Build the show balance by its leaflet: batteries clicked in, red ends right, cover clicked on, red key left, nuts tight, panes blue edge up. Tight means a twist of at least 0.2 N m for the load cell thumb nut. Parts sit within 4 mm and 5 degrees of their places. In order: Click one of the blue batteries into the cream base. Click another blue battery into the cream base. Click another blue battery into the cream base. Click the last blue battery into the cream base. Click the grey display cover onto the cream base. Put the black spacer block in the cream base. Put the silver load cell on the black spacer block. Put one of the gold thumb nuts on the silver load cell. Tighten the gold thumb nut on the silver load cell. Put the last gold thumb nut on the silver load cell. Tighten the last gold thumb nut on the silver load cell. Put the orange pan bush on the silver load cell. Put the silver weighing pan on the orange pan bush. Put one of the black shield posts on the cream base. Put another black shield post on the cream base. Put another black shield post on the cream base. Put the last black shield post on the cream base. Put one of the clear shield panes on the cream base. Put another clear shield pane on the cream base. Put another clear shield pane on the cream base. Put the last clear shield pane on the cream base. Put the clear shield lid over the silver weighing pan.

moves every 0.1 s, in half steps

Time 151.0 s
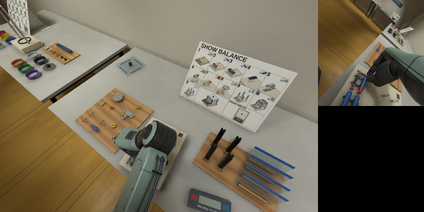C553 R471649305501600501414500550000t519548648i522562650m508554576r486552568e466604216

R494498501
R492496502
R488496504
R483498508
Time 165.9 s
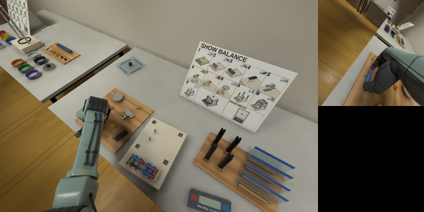C553 R418663344500600501419499559028t519524649i519589650m508553578r486550569e454595244

Rm500501498r500501498
R500498500
R500490500m500501499r500502499e499490502
R500478500e499476502
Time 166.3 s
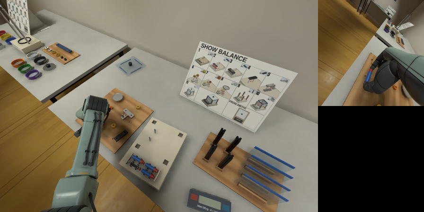C553 R418661344500600501419499559029t519524649i519589650m508554576r486551568e454594244

R500462500e500464500
R498450499e500460500
R500450500e500458500
R501456498e500458500
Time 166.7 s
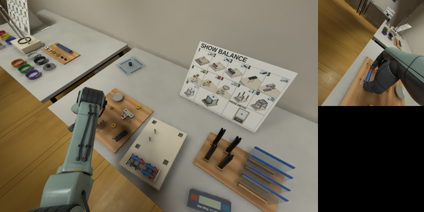C553 R418651344500600501419499559029t519524649i519589650m508554576r486552567e454585244

R501458498e500458500
R500458500e500458500
R500458500e499458502
R500460500e499458502
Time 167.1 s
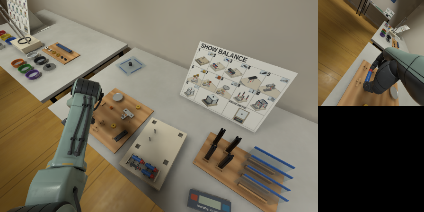C553 R418641344500600501419499559029t519524649i519589650m508554576r486552567e454576244

R500466500e499458502
R500478500e499466502
hold
R500500500
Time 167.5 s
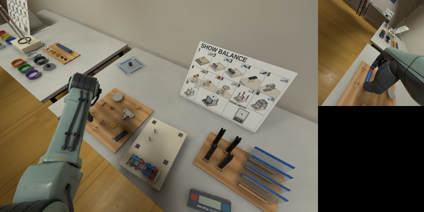C553 R418638343500600501419499559029t519524649i519589650m508554576r486552567e454569245

hold
R500498500
hold
R501498498500502500500
R505498496500508500500
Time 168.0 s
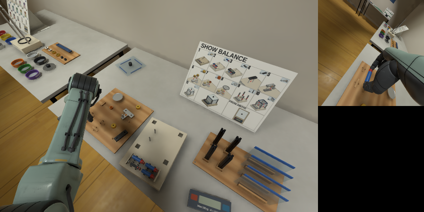C553 R418637343500600501420499560029t519524649i519589650m508554576r486552567e454570244

R507500493500512500500
R512500489500518500500
R516500486500524500500
R519500481500528500500
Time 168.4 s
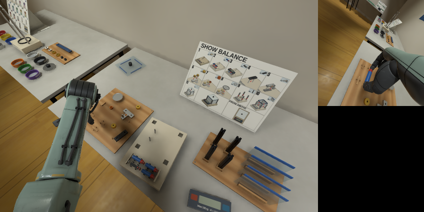C553 R421638341500600501430499572029t519524649i519589650m508554576r486552567e454573238

R521500482500530500500
R522502481500532500500
R522502481499534497500
R522502481499532497500
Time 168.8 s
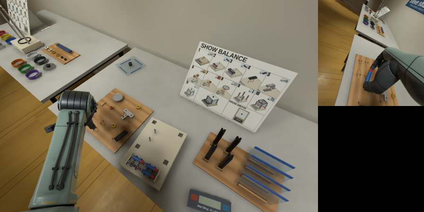C553 R426638337500600500451500587029t519524649i519589650m508554576r486552567e455576228

R522502481500532500500t499508498
R522500481500532500500
R522500481500532500500
R522502481501532498500
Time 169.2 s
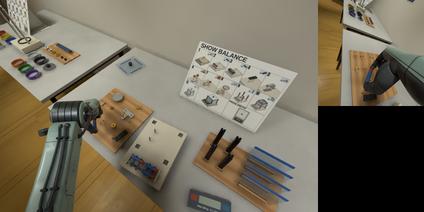C553 R431638332500600501474499596028t518524648i519589650m508554576r486552567e455579220

R522500481501532498500
R522500481498534499500
R522502481498534499500
R522502481501532498500
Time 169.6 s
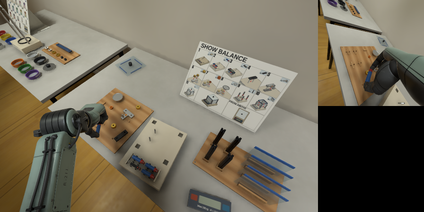C553 R436638328500600500499500600028t518524648i519589650m508554576r486552567e456580214

R522500481501532498500
R524500482500532500500
R522500483498532499500
R521502482498532499500
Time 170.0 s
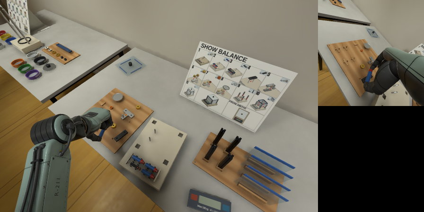C553 R441638324500600500524499597028t518524648i519589650m508554576r486552567e456580210

R520502480500532500500t501507499i501492499
R520502480500532500500
R522500481498532499500
R521502482498532499500
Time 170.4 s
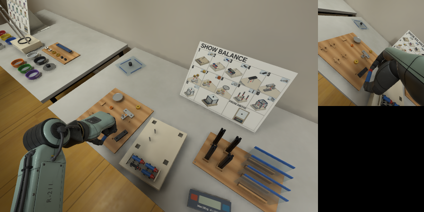C553 R445639320500600500545500589028t518524648i519589650m508554576r486552567e456581207

R520504484498534499500
R520504484499534497500
R520502484499532497500
R521504482498532499500
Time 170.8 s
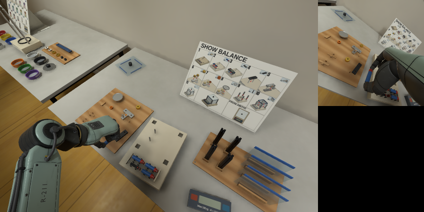C553 R450640316501600500568499573028t518524648i519589650m508554576r486552567e456581208

R520504484500532500500
R520504484500532500500
R520502484498532499500
R520502484498532499500
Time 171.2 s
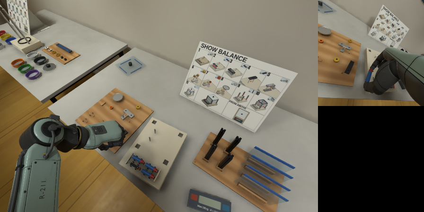C553 R454640312501600500584499554028t518524648i519589650m508554576r486552567e455580209

R520504484498532499500
R518504483500534500500
R520502484500534500500
R520502484498532499500
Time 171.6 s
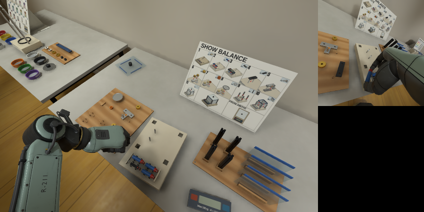C553 R459641308500600500595500530028t518524648i519589650m508554576r486552567e454580212

R520504484498532499500
R520504484500532500500
R520502484500532500500
R520502484498532499500
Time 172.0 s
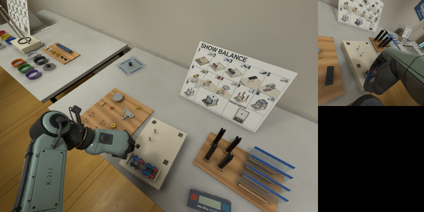C553 R463642305500600500600500506028t518524648i519589650m508554576r486552567e454580215

R519502486497532501500t502507499
R520504484499534502500
R520504484500534500500
R520504484498532499500
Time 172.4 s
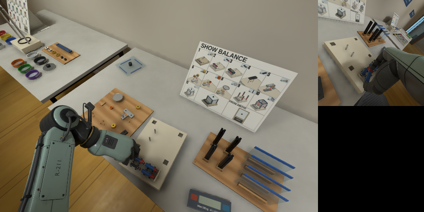C553 R467643302500600500599500483029t520524648i519589650m508554576r486552567e454579219

R520504484498532499500
R520506484500532500500
R517512485500530500500
R514518485498524499500
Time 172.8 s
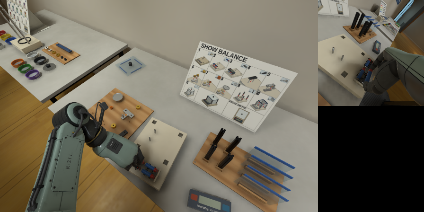C553 R471645298500600500591500458029t520524648i519589650m508554576r486552567e455578222

R511522486498518499500
R509520489500512500500
R504516493500508500500
hold
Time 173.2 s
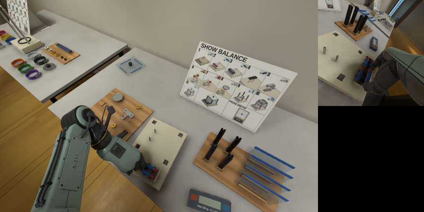C553 R473649296500600499586499450029t520524648i519589650m508554576r486552567e455578223

Rt499507499
hold
hold
R500500500
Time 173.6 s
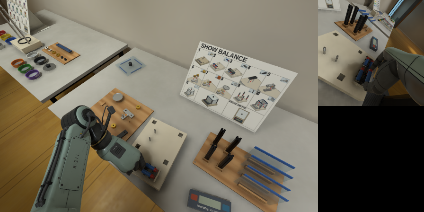C553 R473649296500600499587499450028t519524648i519589650m508554576r486552567e455578224

R501504498
R501508498
R501508498
R500506500
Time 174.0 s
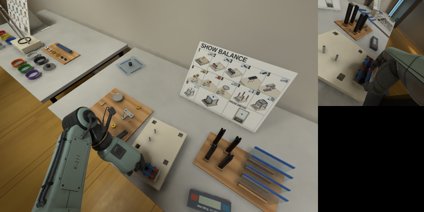C553 R473651295500600499587499450028t518524648i519589650m508554576r486552567e455578224

R500506500
R500504500
R500504500
R500504500
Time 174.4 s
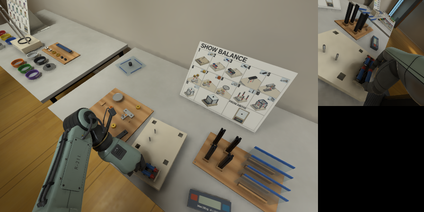C553 R473652296500600500587499450028t518524648i519589650m508554576r486552567e455578224

R500504500
R498506499
R500500500
hold
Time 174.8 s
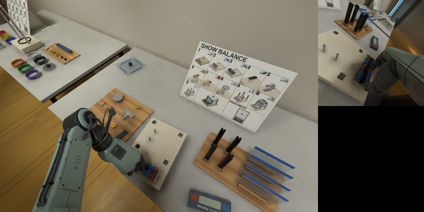C553 R473652296501600499587499450029t518524648i519589650m508554576r486552567e455578224

R500500500
Rt501507499
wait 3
R501500498
hold
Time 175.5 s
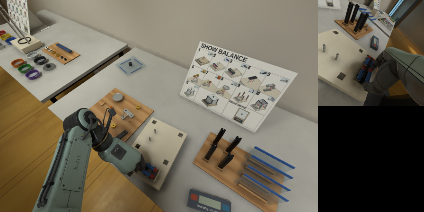C553 R473652295500600500587499450029t519524648i519588650m508554576r486552567e455578224

Rt501506500i501495500
Rt500502500i500498500
Rt500500499i500501500
Rt500500499
Ri500502500
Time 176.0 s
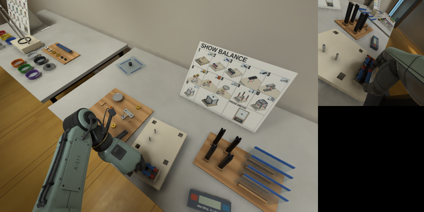C553 R473652295500600500587499450031t519522648i519589650m508554576r486552567e455578224

Rt500500501i500503500
Rt500498500i500505500
Rt500497500i499506500
Ri499506500
